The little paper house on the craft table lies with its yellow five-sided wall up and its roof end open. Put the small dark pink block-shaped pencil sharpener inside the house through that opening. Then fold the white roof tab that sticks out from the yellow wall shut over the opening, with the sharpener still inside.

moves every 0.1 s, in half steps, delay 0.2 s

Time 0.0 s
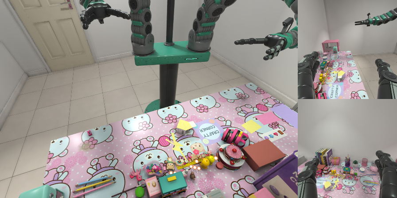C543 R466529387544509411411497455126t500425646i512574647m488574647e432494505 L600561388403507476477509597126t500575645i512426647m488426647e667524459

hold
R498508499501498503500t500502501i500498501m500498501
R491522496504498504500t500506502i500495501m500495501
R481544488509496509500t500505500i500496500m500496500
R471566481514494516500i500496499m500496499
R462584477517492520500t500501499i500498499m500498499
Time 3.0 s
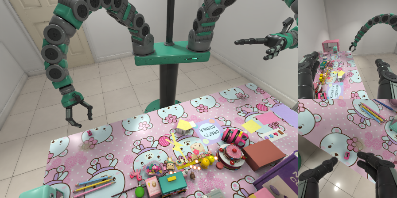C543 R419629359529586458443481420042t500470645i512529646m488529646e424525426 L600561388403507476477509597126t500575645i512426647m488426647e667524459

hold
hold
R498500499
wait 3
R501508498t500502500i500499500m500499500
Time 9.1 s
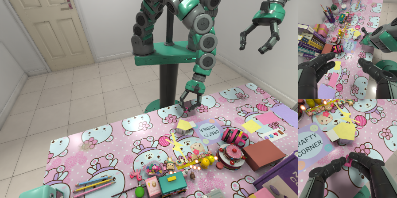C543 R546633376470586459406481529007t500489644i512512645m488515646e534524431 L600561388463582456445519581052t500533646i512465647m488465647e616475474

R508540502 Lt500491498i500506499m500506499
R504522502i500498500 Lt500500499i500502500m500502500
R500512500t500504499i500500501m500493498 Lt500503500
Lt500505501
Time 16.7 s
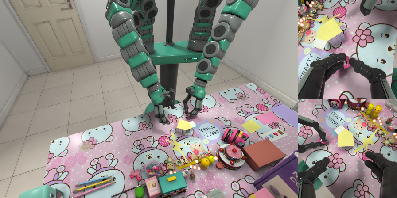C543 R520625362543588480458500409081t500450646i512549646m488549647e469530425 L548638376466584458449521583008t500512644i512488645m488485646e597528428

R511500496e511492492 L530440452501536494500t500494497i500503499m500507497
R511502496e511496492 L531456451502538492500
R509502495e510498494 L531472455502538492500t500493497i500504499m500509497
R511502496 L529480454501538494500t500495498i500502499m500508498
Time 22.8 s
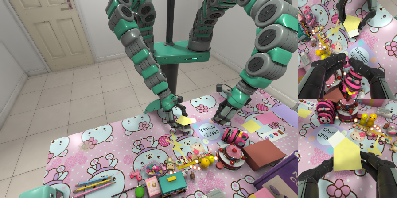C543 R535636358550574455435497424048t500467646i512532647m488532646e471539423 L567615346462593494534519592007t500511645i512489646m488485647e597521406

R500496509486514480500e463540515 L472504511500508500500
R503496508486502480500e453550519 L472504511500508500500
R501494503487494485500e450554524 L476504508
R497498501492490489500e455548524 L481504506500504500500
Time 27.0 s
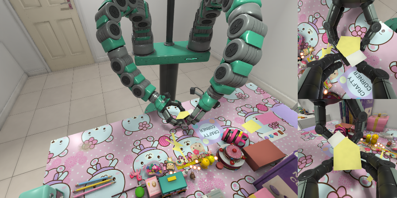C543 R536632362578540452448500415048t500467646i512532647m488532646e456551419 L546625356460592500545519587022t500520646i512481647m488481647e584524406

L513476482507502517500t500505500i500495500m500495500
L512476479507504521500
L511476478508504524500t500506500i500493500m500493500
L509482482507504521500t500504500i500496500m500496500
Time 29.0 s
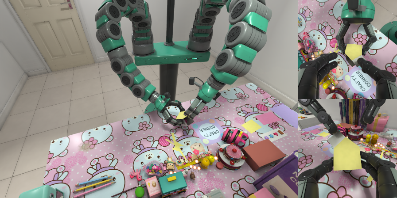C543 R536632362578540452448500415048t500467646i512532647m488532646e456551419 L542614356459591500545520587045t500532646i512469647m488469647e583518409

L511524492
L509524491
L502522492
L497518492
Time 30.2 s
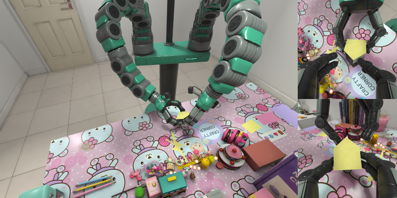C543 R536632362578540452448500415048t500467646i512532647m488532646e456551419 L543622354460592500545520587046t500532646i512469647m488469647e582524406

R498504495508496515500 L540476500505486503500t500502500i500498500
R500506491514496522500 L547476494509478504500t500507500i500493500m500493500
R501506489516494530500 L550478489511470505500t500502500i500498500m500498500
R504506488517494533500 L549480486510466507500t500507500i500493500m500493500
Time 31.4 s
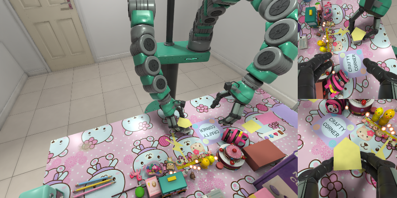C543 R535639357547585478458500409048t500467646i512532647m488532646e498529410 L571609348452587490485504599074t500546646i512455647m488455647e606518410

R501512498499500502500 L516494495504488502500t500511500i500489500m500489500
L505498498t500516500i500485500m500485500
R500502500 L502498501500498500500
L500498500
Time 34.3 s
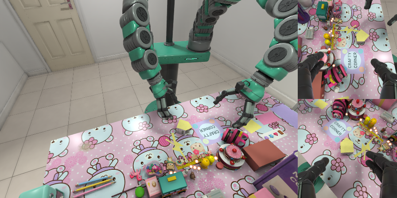C543 R523614362546586477458498409089t500446646i512552647m488553647e492510422 L574607346452587487474500597110t500564645i512438647m488437646e609517411

Ri500504499
hold
hold
hold
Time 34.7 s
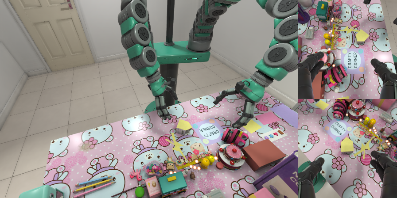C543 R522613362546586478458499409109t500436646i512562647m488563647e491508423 L574607346452587487474500597110t500564645i512438647m488437646e609517411

hold
hold
hold
hold
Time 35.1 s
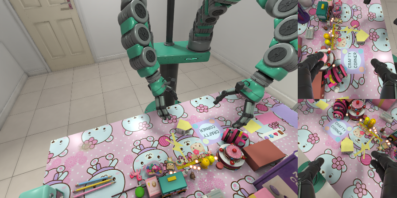C543 R522613362546586478458499409109t500436646i512563646m488563647e491508423 L574607346452587487474500597110t500564645i512438647m488437646e609517411

hold
hold
hold
hold
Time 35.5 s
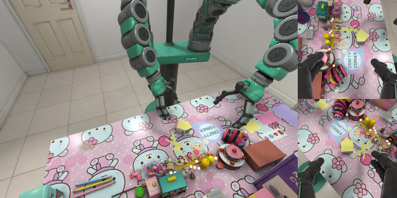C543 R522613362546586478458499409109t500436646i512563646m488563647e491508423 L574607346452587487474500597110t500564645i512438647m488437646e609517411

done
